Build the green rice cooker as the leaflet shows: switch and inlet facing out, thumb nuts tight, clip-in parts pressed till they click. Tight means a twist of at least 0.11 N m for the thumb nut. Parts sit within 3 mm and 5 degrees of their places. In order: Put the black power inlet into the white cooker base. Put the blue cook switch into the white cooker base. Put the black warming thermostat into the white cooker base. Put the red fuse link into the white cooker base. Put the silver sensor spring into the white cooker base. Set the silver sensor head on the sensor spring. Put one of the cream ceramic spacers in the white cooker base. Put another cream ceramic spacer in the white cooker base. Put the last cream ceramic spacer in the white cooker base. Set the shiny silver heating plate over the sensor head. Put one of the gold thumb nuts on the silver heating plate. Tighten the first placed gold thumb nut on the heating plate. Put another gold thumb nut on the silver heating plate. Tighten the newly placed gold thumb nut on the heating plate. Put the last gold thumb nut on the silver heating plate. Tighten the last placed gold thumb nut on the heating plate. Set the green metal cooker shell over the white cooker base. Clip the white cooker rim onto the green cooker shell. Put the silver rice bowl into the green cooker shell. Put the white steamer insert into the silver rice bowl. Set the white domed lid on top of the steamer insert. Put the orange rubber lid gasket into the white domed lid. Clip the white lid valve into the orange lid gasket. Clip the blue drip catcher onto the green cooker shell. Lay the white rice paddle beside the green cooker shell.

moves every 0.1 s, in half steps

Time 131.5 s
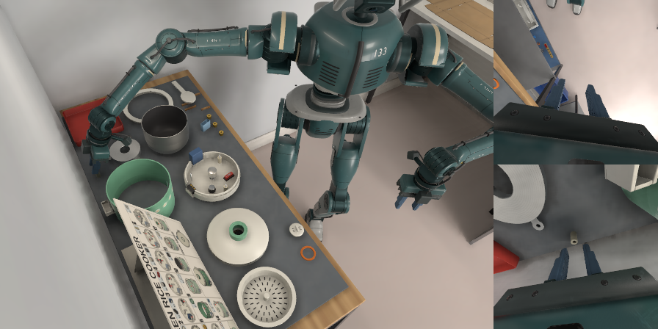C552 R382750433465592484542500409028e450665487 L629729391500600500600500492040e694674428

R504526501499498501500
R501524501
R500522500
R501520499
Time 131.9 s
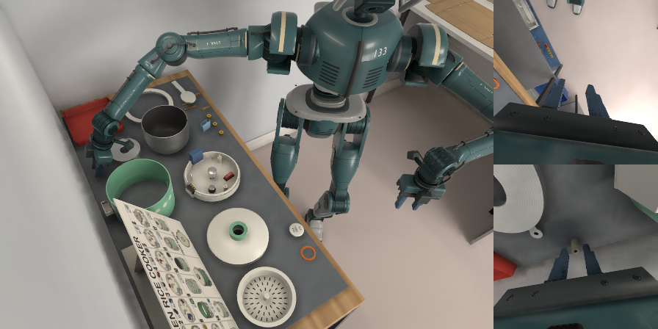C552 R382756433464592483543500410028e450666485 L629729391500600500600500492040e694674428

R501512499
hold
hold
hold
R500500500500500500472
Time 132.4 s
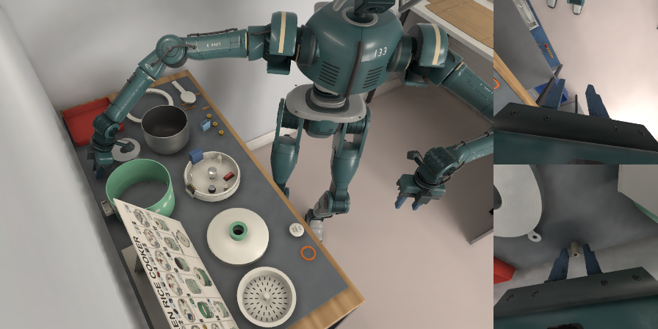C552 R382757433464592483543500410028e450667484 L629729391500600500600500492040e694674428

hold
hold
hold
hold
